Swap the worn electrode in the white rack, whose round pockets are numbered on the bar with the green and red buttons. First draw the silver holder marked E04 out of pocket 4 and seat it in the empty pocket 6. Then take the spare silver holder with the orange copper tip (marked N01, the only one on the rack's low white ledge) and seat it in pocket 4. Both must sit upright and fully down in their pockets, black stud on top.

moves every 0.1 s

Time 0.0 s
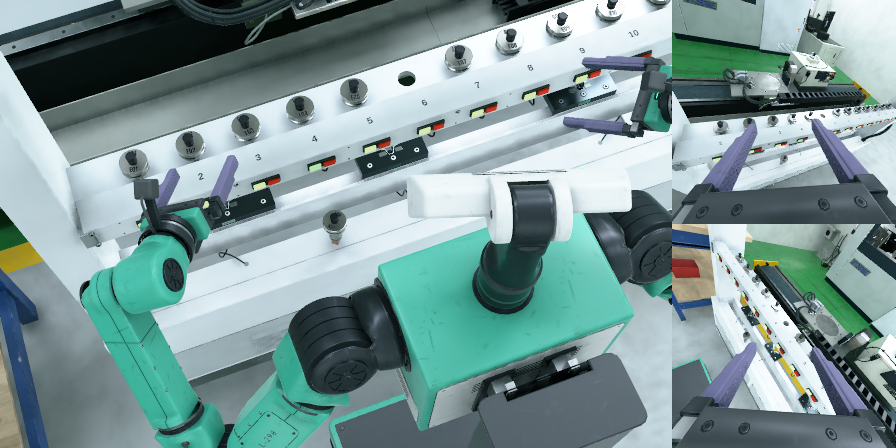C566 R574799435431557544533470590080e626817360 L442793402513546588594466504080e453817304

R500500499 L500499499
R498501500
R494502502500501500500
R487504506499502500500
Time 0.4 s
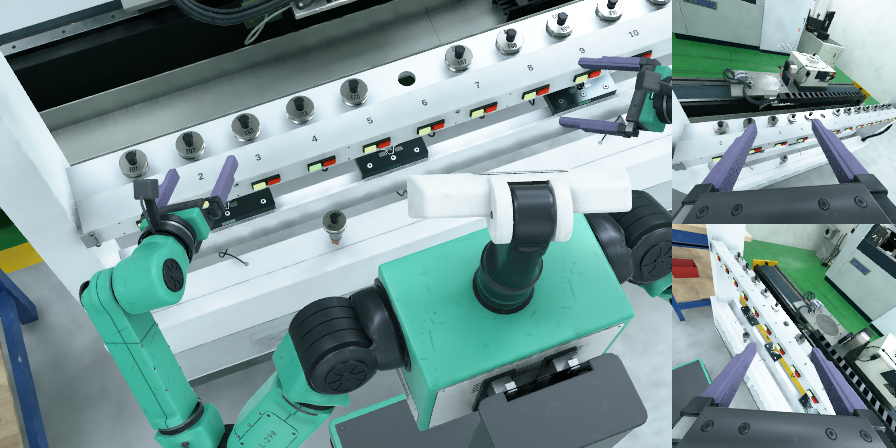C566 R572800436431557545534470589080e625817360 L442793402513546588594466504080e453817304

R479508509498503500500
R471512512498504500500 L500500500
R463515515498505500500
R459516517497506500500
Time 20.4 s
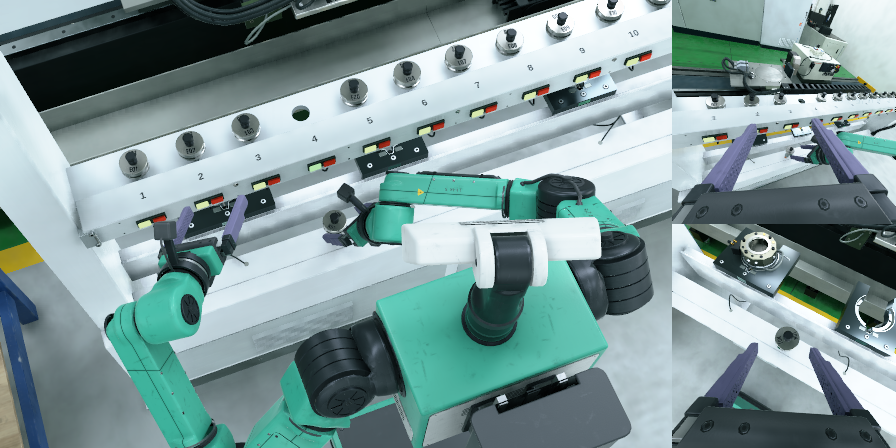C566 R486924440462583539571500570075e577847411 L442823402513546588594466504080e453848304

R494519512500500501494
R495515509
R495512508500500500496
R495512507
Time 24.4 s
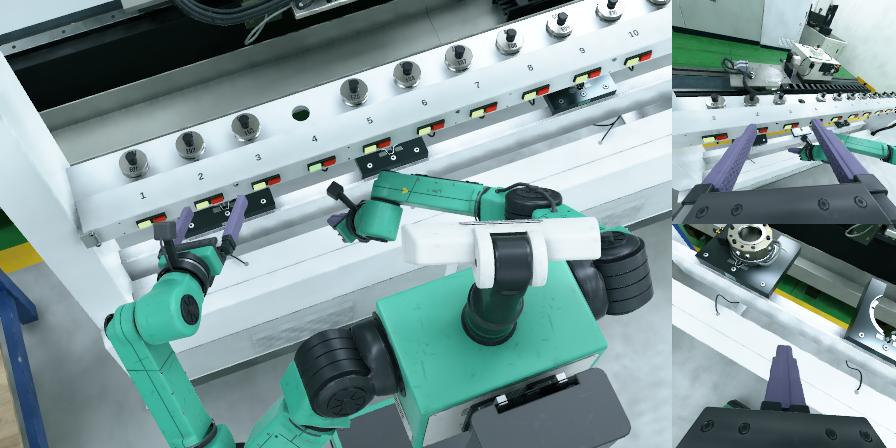C566 R481936447461583539571500570000e564848407 L442823402513546588594466504080e453848304

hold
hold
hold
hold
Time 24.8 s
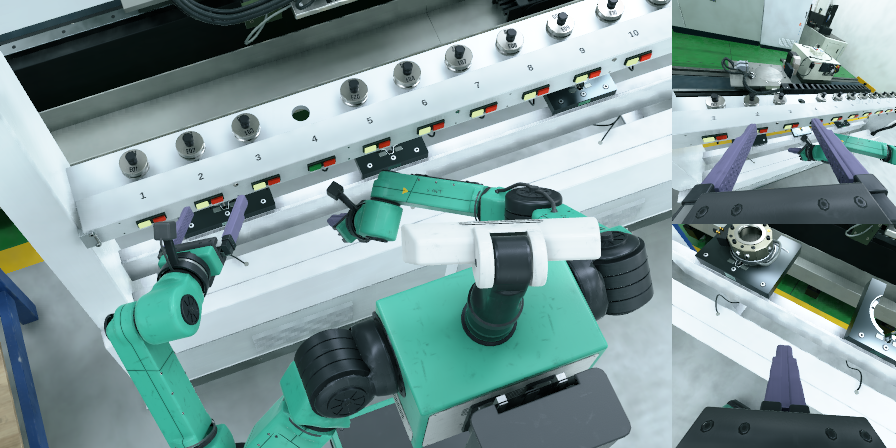C566 R481936447461583539571500570000e564848407 L442823402513546588594466504080e453848304

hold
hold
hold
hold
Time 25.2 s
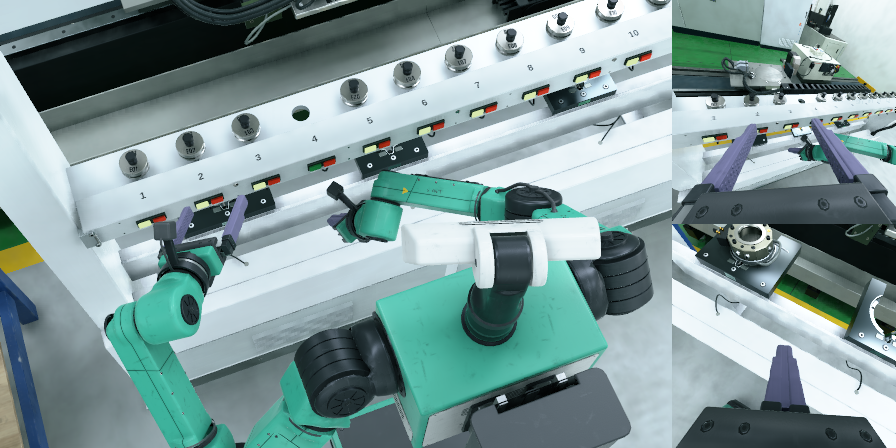C566 R481936447461583539571500570000e564848407 L442823402513546588594466504080e453848304

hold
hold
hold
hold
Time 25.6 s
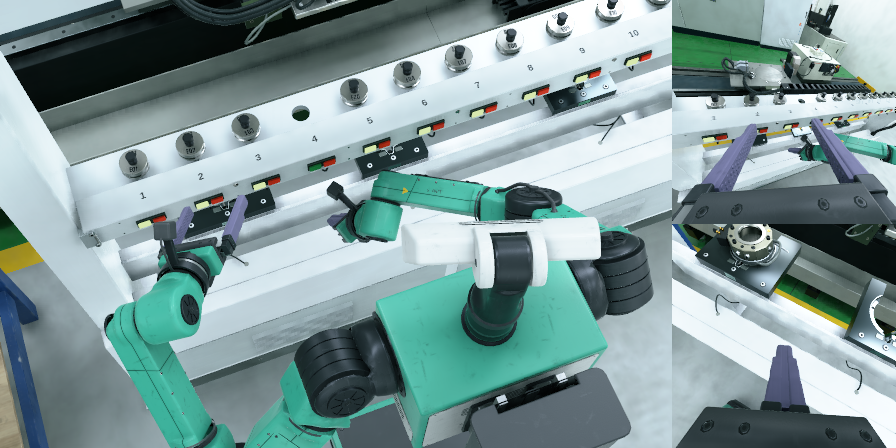C566 R481936447461583539571500570000e564848407 L442823402513546588594466504080e453848304

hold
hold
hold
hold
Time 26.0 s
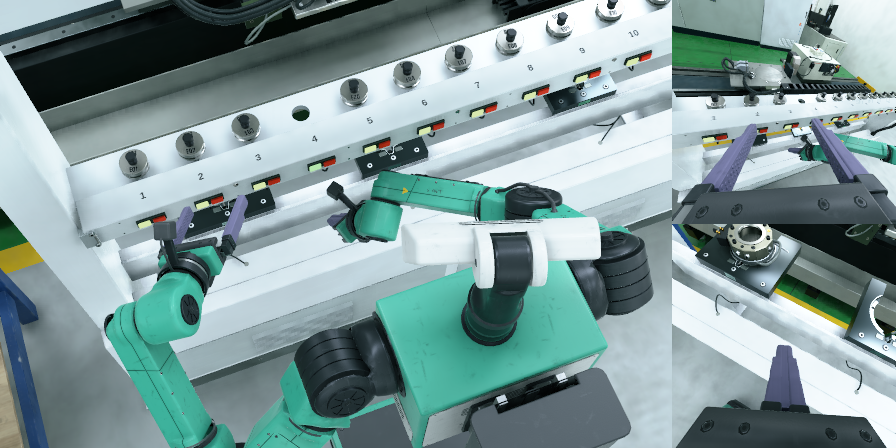C566 R481936447461583539571500570000e564848407 L442823402513546588594466504080e453848304

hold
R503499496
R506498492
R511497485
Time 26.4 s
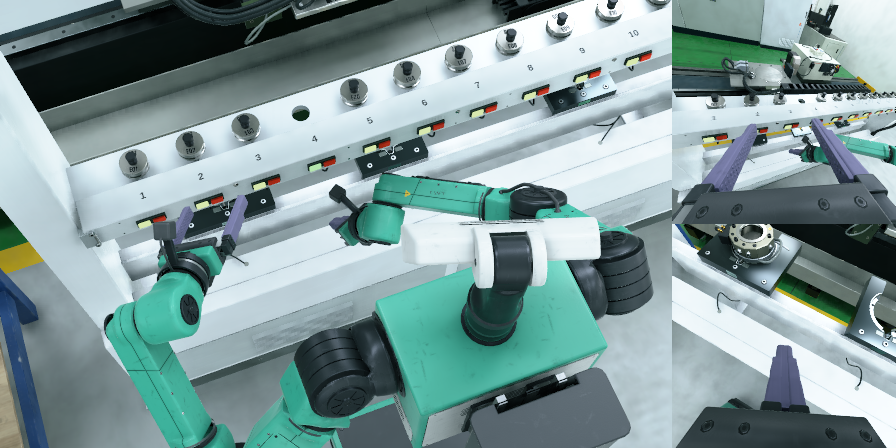C566 R483936445461583539571500570000e567849407 L442824402514546588594466504080e453848304

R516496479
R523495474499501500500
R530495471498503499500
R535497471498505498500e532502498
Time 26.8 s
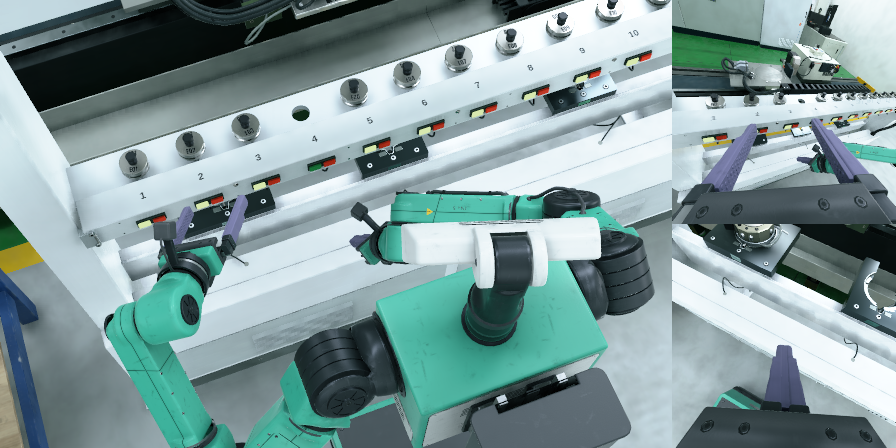C566 R494934434463584539573500568000e580851407 L442823402514546588594466504080e453848304

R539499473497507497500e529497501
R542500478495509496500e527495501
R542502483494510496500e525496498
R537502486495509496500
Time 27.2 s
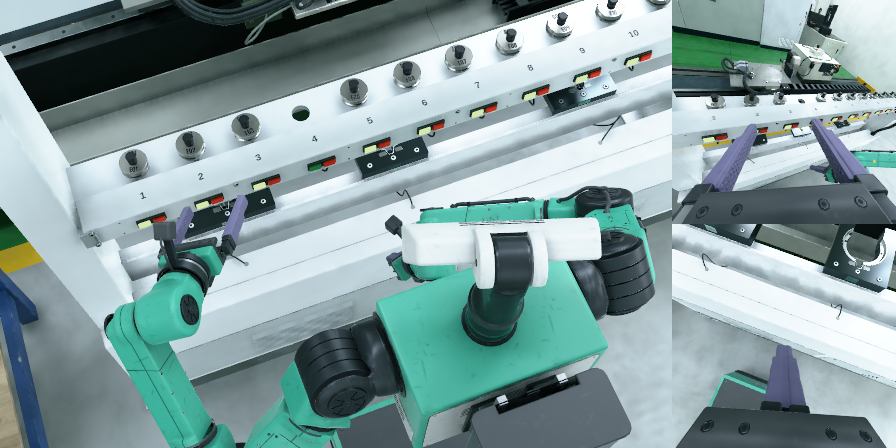C566 R510934426471588538580501559000e593850407 L442823402514546588594466504080e453848304

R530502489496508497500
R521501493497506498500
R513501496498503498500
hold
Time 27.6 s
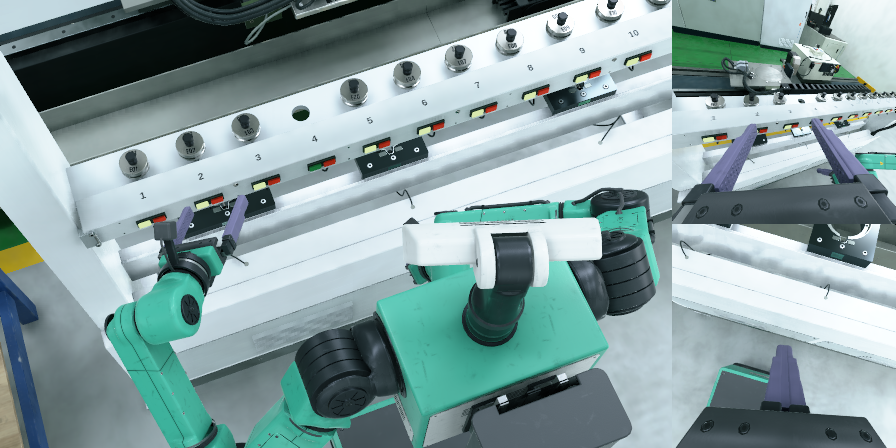C566 R520935423478591536585500552000e599849406 L442823402513546588594466504080e453848304

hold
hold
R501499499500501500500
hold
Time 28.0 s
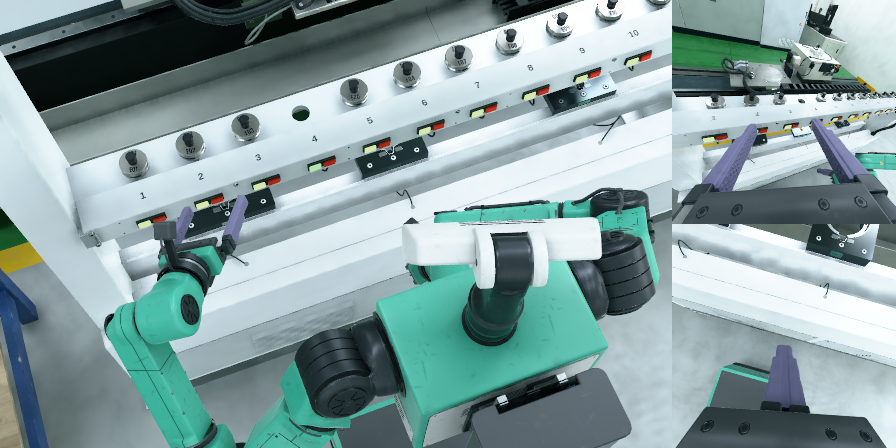C566 R520935423478591536586500551000e599849406 L442823402513546588594466504080e453848304

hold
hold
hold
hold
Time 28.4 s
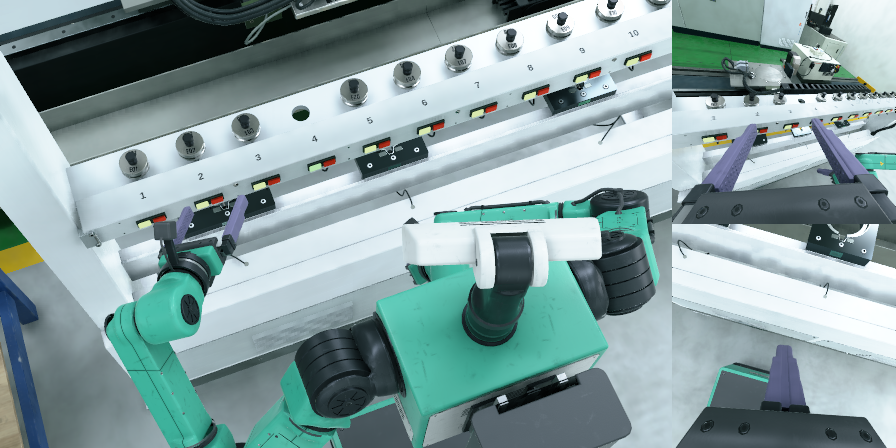C566 R520935423478591536586500551000e599849406 L442823402513546588594466504080e453848304

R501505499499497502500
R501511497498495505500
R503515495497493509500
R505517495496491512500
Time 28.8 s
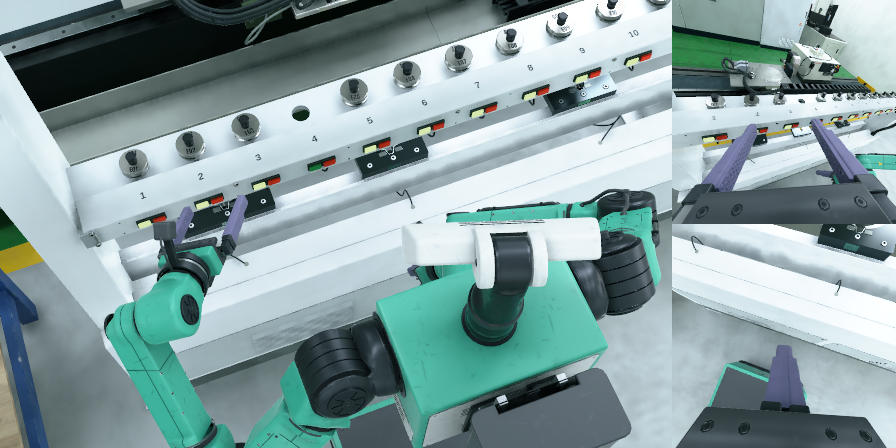C566 R521939422470590532582507557000e602848405 L442824402513546588594466504080e453848304

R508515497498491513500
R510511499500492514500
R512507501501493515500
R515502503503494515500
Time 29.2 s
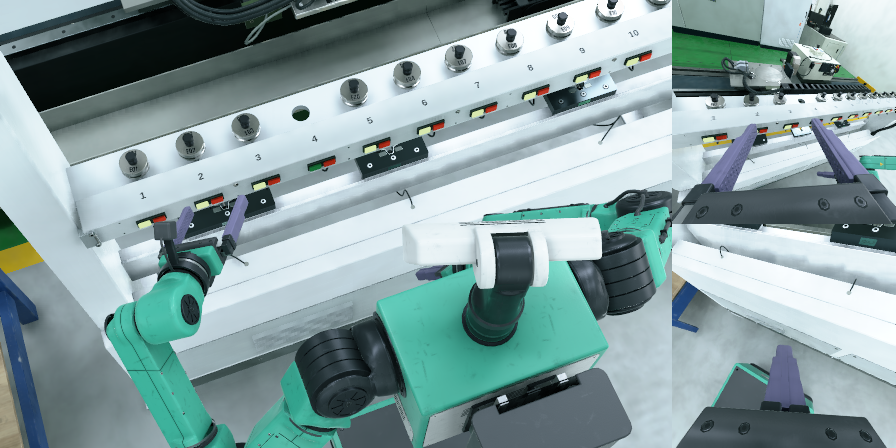C566 R525945422446580525569526567000e609846404 L442823402513546588594466504080e453848304

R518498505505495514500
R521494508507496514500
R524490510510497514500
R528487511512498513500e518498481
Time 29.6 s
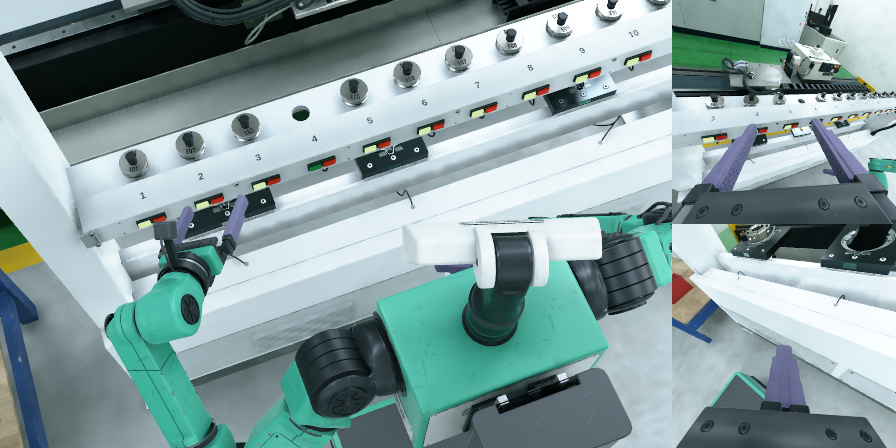C566 R535942425429564529559531574000e617845397 L442823402514546588594466504080e453848304

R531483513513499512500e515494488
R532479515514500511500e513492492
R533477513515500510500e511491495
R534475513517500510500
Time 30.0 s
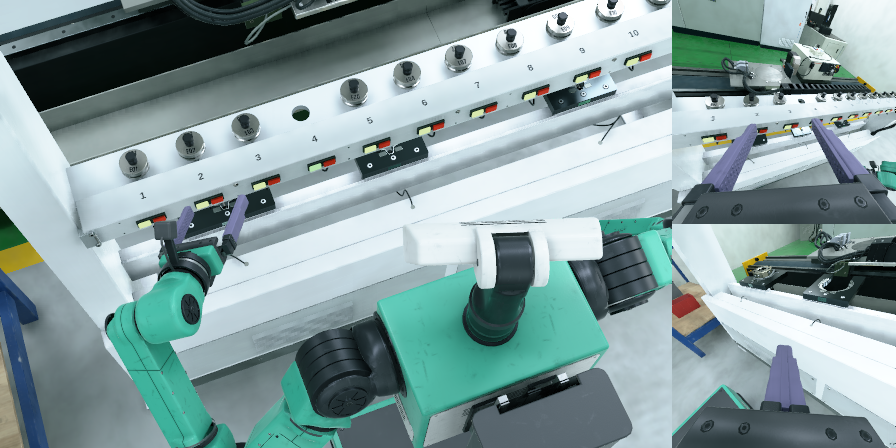C566 R549933432420544540554524581000e624841394 L442823403513546588594466504080e453848304

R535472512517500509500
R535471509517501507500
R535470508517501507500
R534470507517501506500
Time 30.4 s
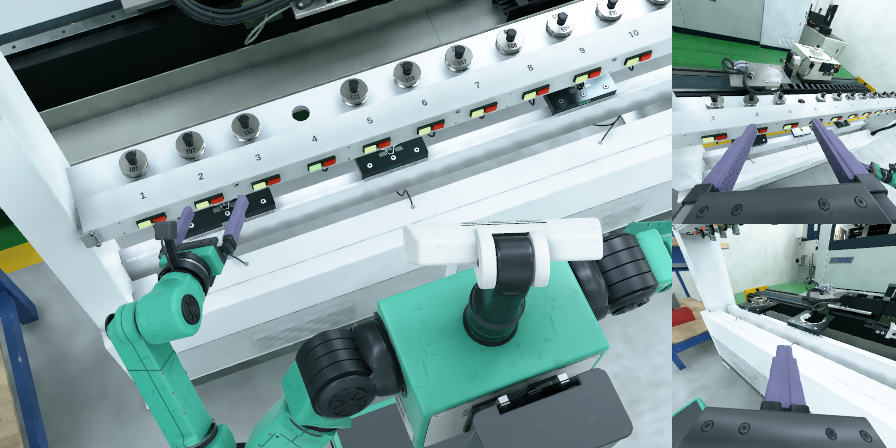C566 R565920437416524549553509585000e629837390 L442823402513546588594466504080e453848304

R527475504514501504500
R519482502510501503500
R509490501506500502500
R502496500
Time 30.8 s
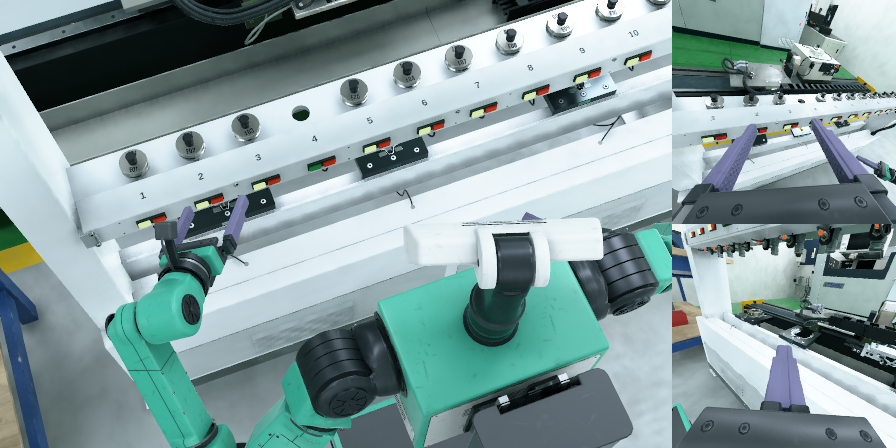C566 R572913438416515552553500585000e631835389 L442823402513546588594466504080e453848304

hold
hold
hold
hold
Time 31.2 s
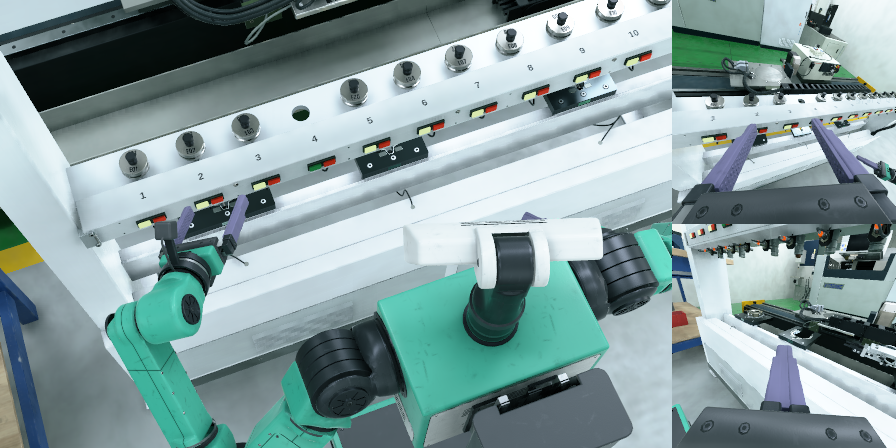C566 R572913438416514552553500585000e631835389 L442823402513546588594466504080e453848304

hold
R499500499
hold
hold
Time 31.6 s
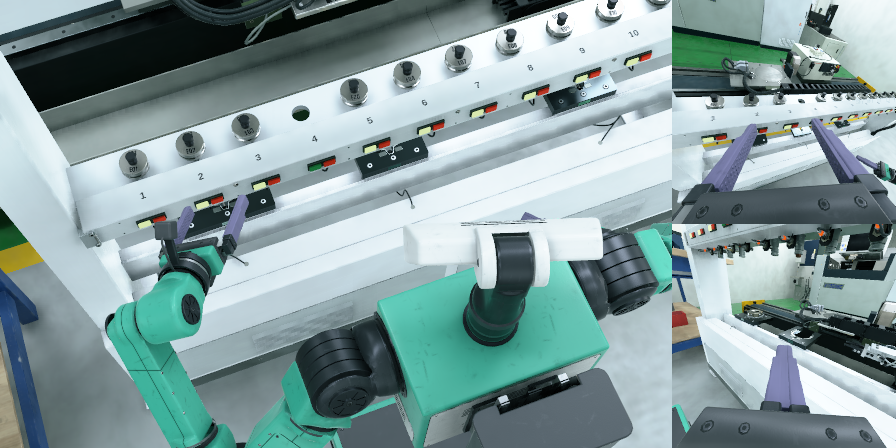C566 R572913438416514552553500585000e630835389 L442823402513546588594466504080e453848304

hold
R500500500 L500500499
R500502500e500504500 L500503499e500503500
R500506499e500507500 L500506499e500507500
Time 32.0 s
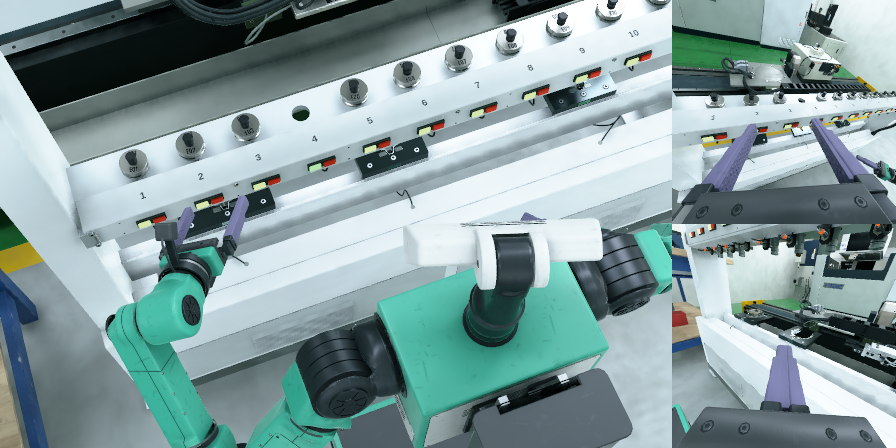C566 R572914438416514552553500585000e630836389 L442825402513546588594466504080e453848304

R500509499e500510500 L500509499e499510500
R500511500e500513500 L500511499e499512500
R500515500e500516500 L500514500e499515500
R500518499e500519500 L500518500e500518500
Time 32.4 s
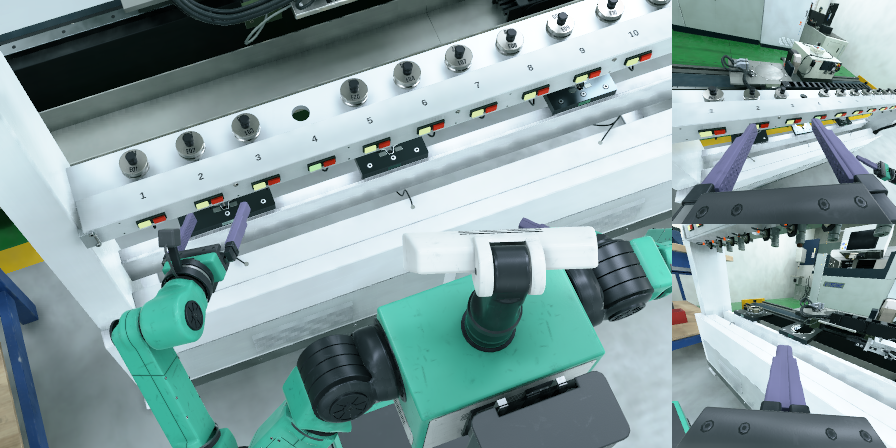C566 R572921438416514552553500585000e630842389 L442831403513546588594466504080e453854304

R500520499e499521500 L500521499e502521500
R500523499e497524500 L500523499e504522499
R500523500e497524500 L501523499e503521498
R500521500e499522500 L501521499e501521499
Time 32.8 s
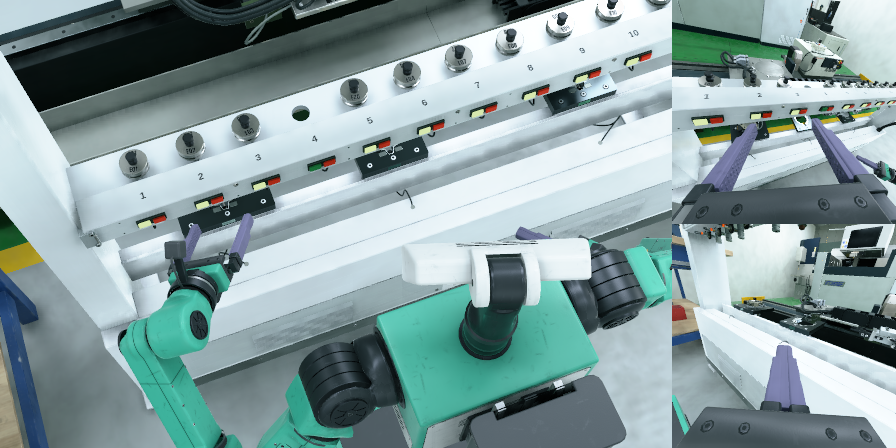C566 R572931438416514552553500585000e629852389 L442841403513546588594466504080e454863304

R500519500e500520500 L500519499e499520500
R500520499e500520500 L500520499e500520500
R500520499e500520500 L500520499e500520500
R500519500e500520500 L500519499e500520500
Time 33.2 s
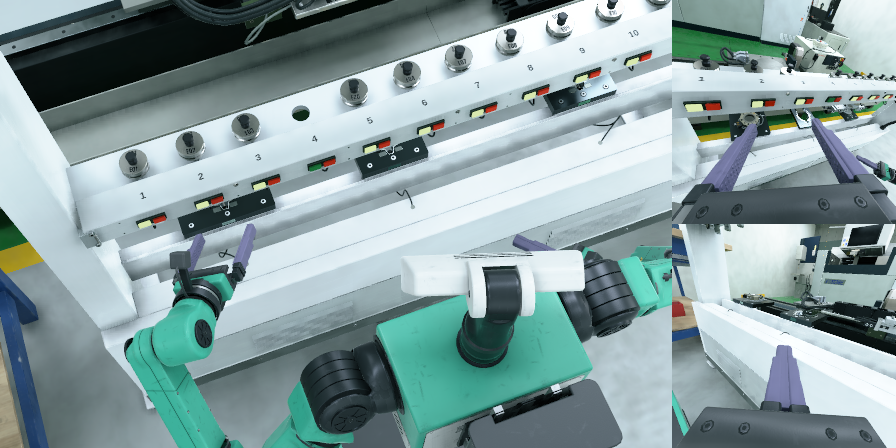C566 R571940438416514552553500585000e629861389 L442850402513546588594466504080e455872304

R500518500e500519500 L500518499e499519500
R500519499e500520500 L500519499e500520500
R500519499e500520500 L500519499e499520500
R500520500e500521500 L500520500e500520500
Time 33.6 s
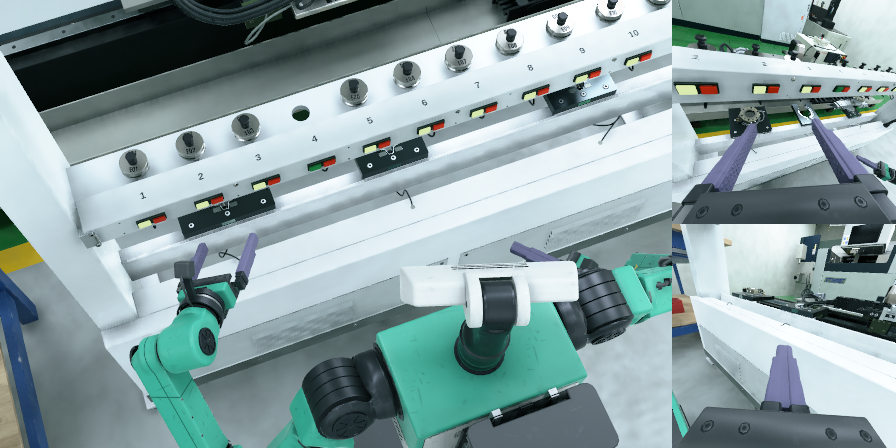C566 R571949438416514552553500585000e629870389 L442859402513546588594466504080e454881304

R500519500e500520500 L500519500e500520500
R500518499e500519500 L500518499e500519500
R501518499e500519500 L500518499e500519500
R500518500e500519500 L500519499e500519500
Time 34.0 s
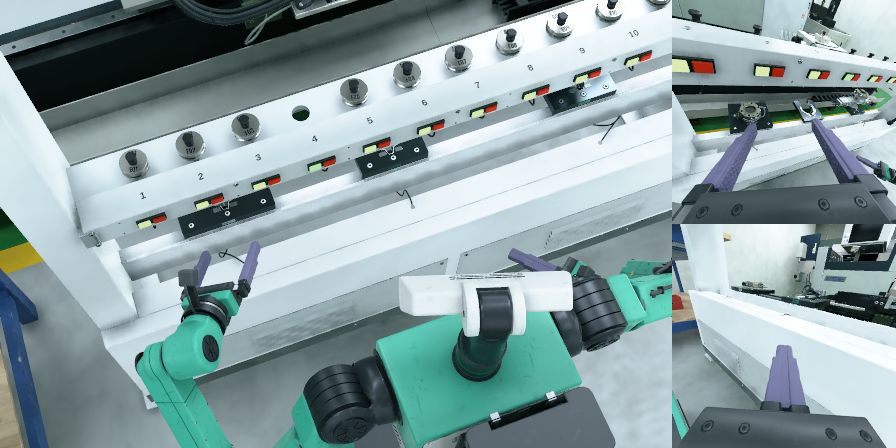C566 R572958438416514552553500585000e629878389 L442868403513546588594466504080e455890304

R500519500e500520500 L500519499e500519500
R500519500e500520500 L500518499e499519500
R500518499e500519500 L500518499e499519500
R500518499e500519500 L500518499e500519500
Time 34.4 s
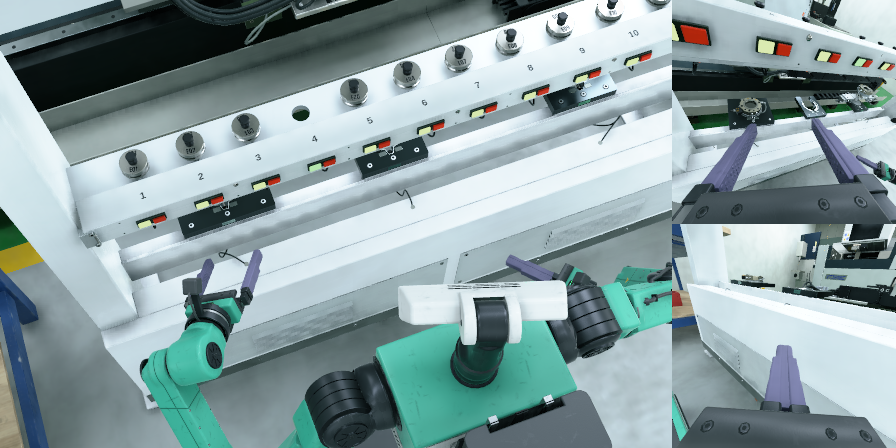C566 R572966438416514552553500585000e629887389 L442876402513546588594466504080e454898304

R500518500e500519500 L500519499e500519500
R500519500e500520500 L500519500e499520500
R500518500e501519500 L500518500e499520501
R500518500e500519500 L500518499e499519500
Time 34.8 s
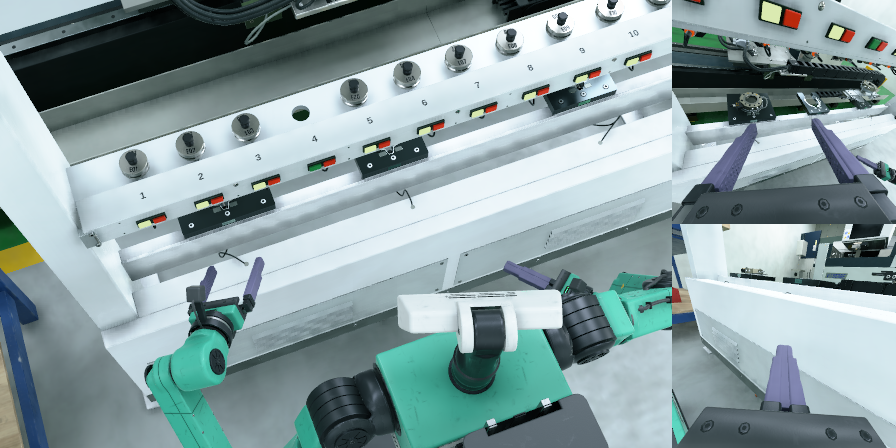C566 R571975438416514552553500585000e629896389 L442885403513546588594466504080e454907304

R500520499e499520501 L500520499e501520499
R500519499e500520500 L501519499e500520500
R500519500e500520500 L501519500e500520500
R501519500e500519500 L500518500e499519500
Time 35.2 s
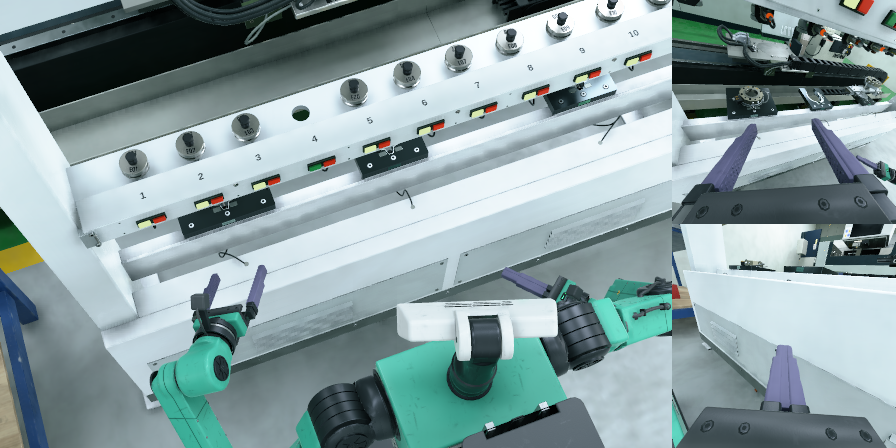C566 R571984438416514552553500585000e629905389 L442894403513546588594466504080e454916304

R500519500e500520500 L500519499e500519500
R500519499e500520500 L500519499e500520500
R500519499e500520500 L500519499e500520500
R500518500e500519500 L500519499e499519500
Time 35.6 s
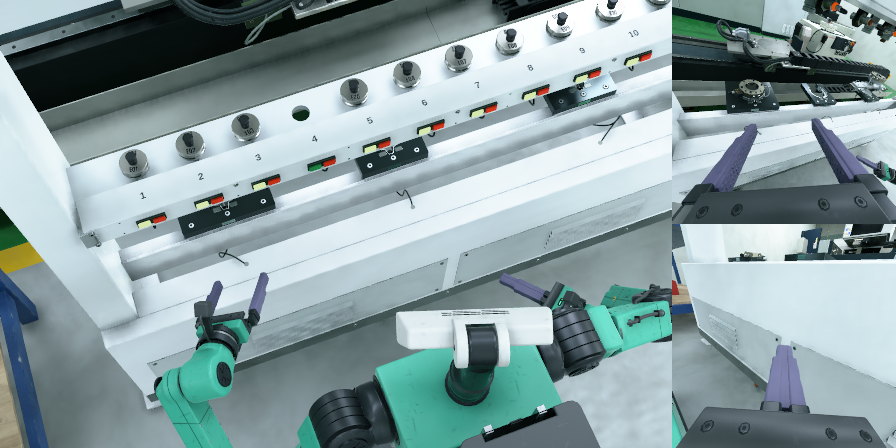C566 R572993438416514552553500585000e629913389 L442903402513546588594466504080e454925304

R500519500e500520500 L500519499e500520500
R500519500e500520500 L500519500e500520500
R500519499e500520500 L500519500e500519500
R500519499e500519500 L500519499e500519500
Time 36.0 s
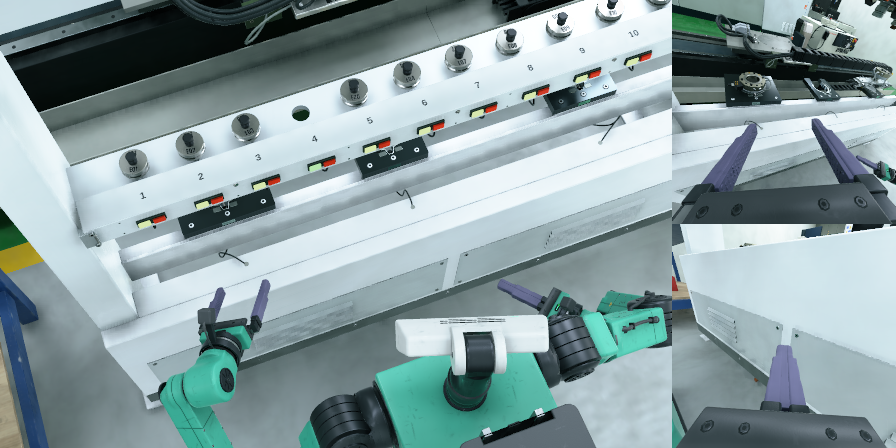C566 R572999438416514552553500585000e629922389 L442911402513546588594466504080e454933304

R500518500e500519500 L500518499e499519500
R500518500e500519500 L500518499e499519500
R500518500e501519500 L500518500e499519500
R500515500e502516500 L500516500e497518501
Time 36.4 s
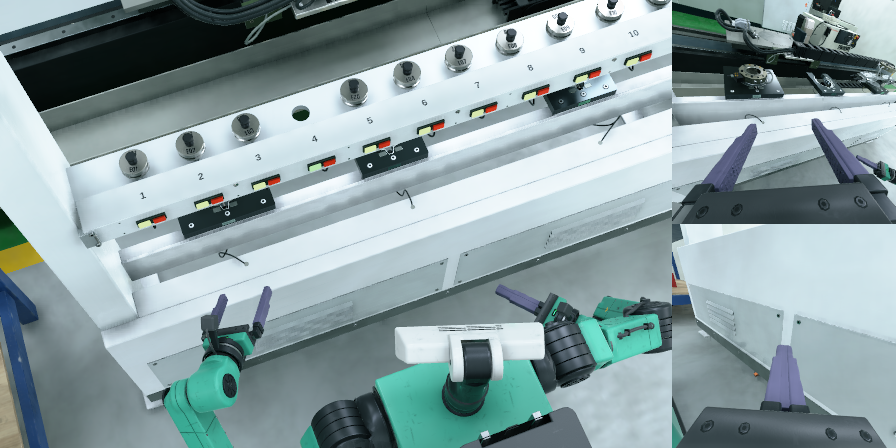C566 R571999438416514552553500585000e629931389 L442920403513546588594466504080e454942304

R500512499e503513500 L500512499e496516502
R501509499e502510500 L500509499e497512501
R500506500e500507500 L500506500e499507500
hold
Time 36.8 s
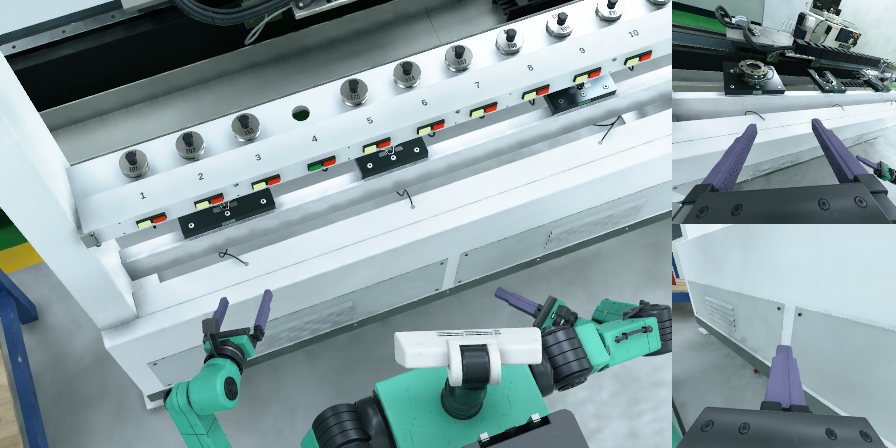C566 R572999438416514552553500585000e631935389 L442923402513546588594466504080e453947304

hold
hold
R500502500 L501502499
R500505500e500506500 L501506499e500506500
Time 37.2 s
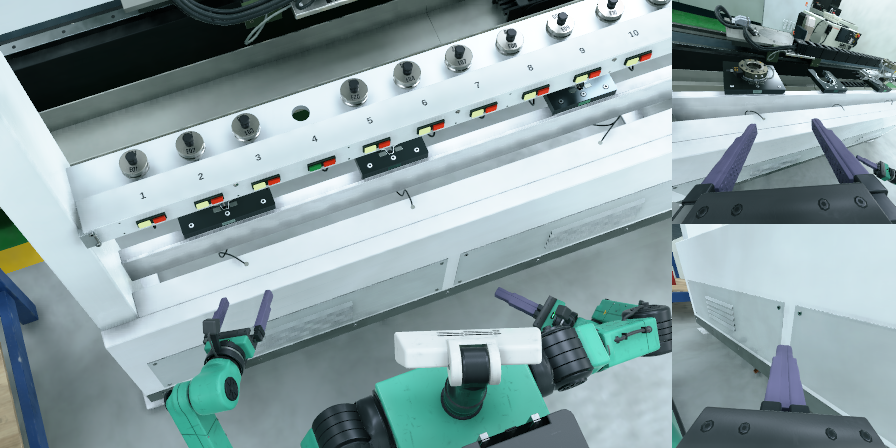C566 R572999438416514552553500585000e630935389 L442924402513546588594466504080e453948304

R500510499e501511500 L500510499e499512500
R500515499e501516500 L499514500e499516500
R500519500e499520500 L500519500e501519500
R500523500e497524500 L500523499e503522499
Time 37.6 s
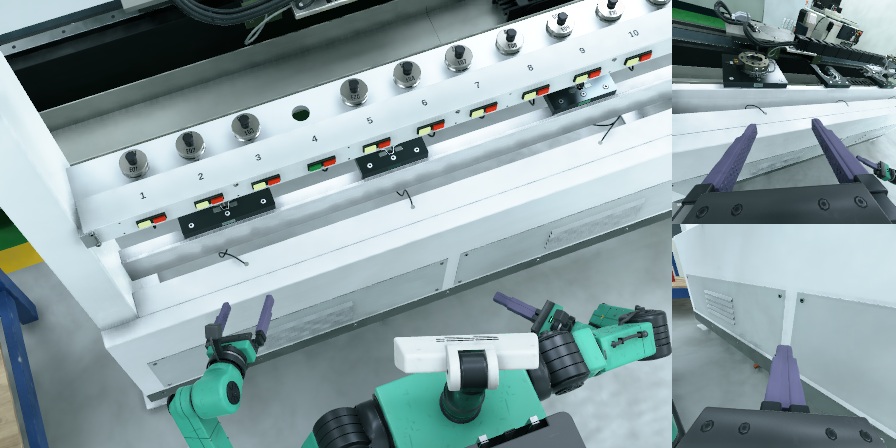C566 R572999438416514552553500585000e630942389 L442932402513546588594466504080e453954304

R500524500e496525500 L500525499e504523498
R500522500e498522500 L500522500e502521499
R500520500e500520500 L500519500e500519500
R500519500e500520500 L500519499e500519500
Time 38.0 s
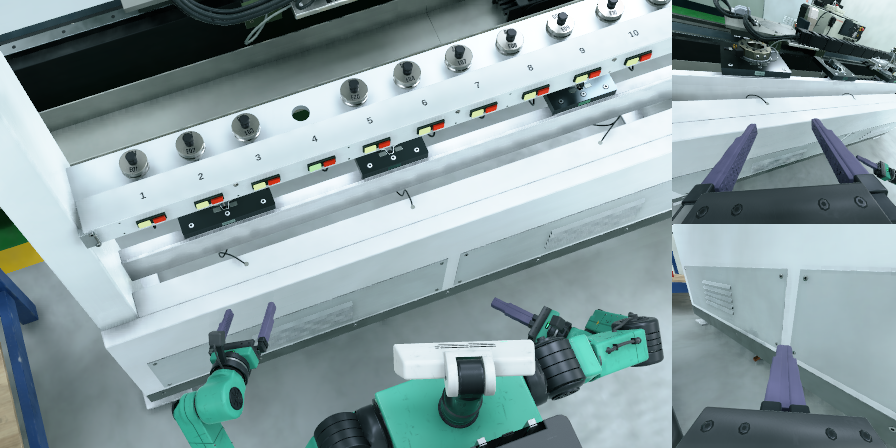C566 R572999438416514552553500585000e629952389 L442942402513546588594466504080e454964304

R500518499e501519500 L500519499e500519500
R500519500e500520500 L500519500e500520500
R500519500e500520500 L500518500e499519500
R500517500e501518500 L500518499e499519500
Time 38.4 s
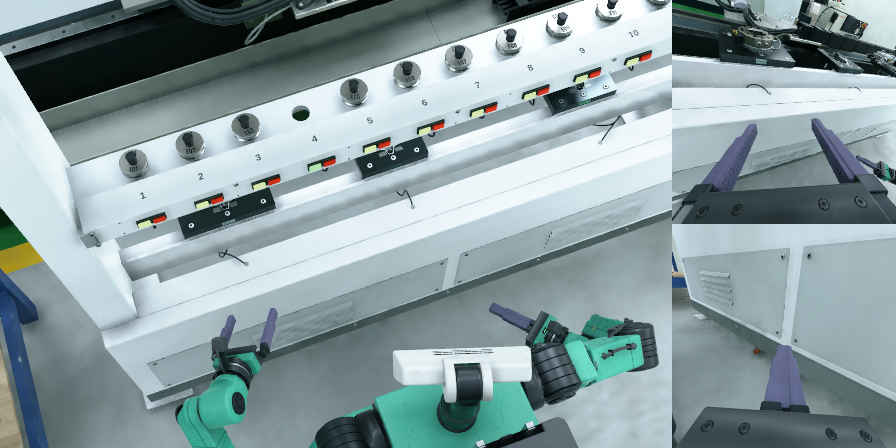C566 R571999438416514552553500585000e629961389 L442949403513546588594466504080e454972304

R500519500e500519500 L500519499e500520500
R500519500e500520500 L500519500e500520500
R500519500e500520500 L500519500e500520500
R500520500e499521500 L500520499e501520499
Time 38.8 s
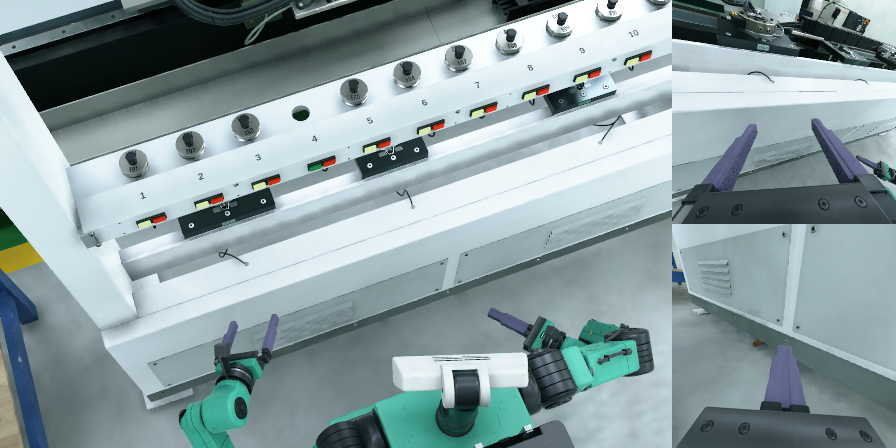C566 R572999438416514552553500585000e629970389 L442959402513546588594466504080e454981304

R500519500e500520500 L500519499e500519500
R500518500e501519500 L500518500e499519500
R500518500e501519500 L500518500e499519500
R500519500e500520500 L501519500e500520500
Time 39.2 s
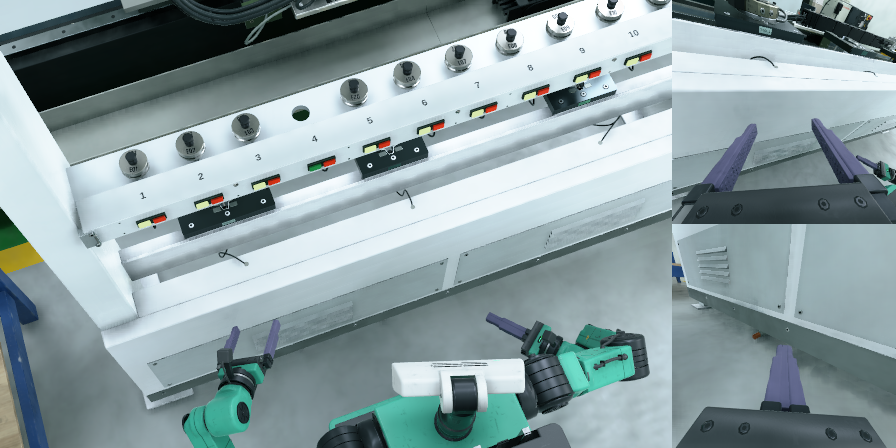C566 R571999438416514552553500585000e629979389 L442968402513546588594466504080e454990304

R500519500e500520500 L501519499e500520500
R500519500e500520501 L500520499e500520500
R500519500e500520501 L500520500e500520500
R501518500e501519500 L500518500e499519501
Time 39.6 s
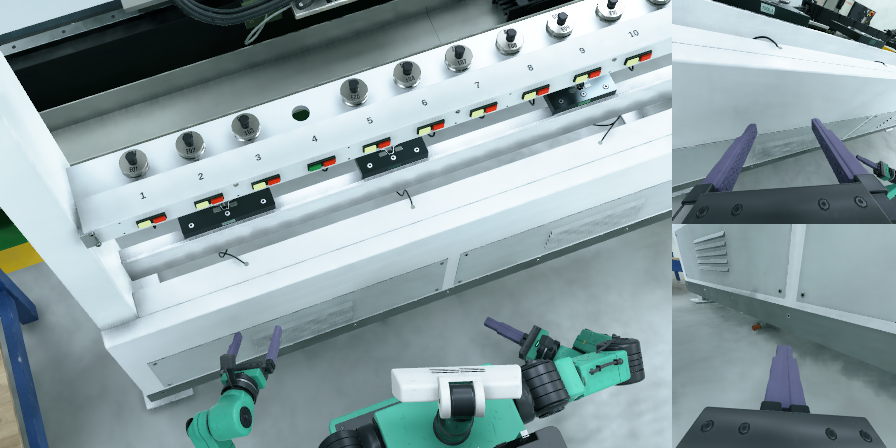C566 R571999438416514552553500585000e629987389 L442977402513546588594466504080e454999304

R501515499e502516500 L500515499e497518501
R500511499e503512500 L500510499e495514501
R500506500e502507500 L500505500e497508501
hold
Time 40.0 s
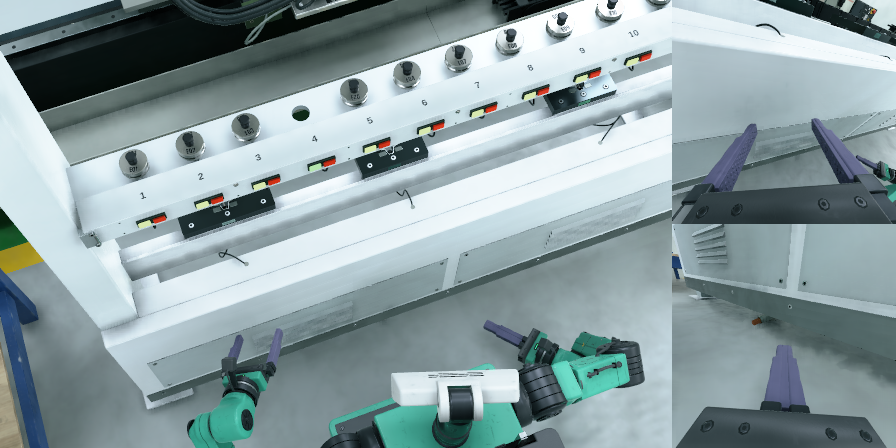C566 R572999438416514552553500585000e631993389 L442981402513546588594466504080e453999304

hold
hold
hold
hold
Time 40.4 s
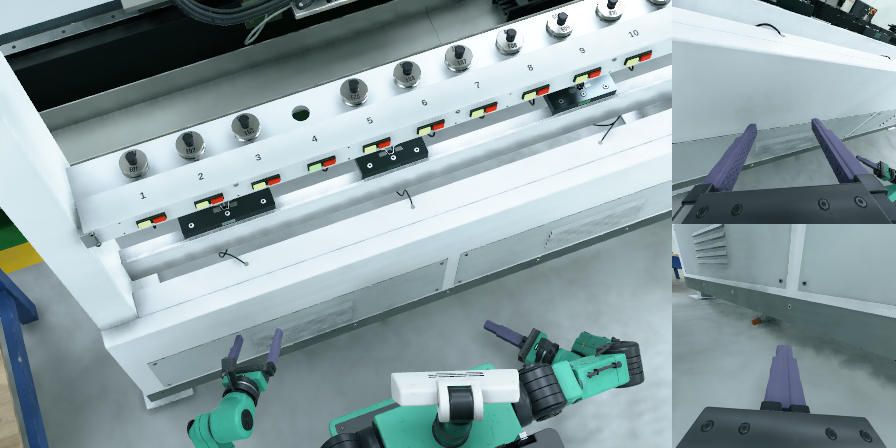C566 R572999438416514552553500585000e630993389 L442981402513546588594466504080e453999304

hold
hold
R495500501499500499514
R489502502498501498516
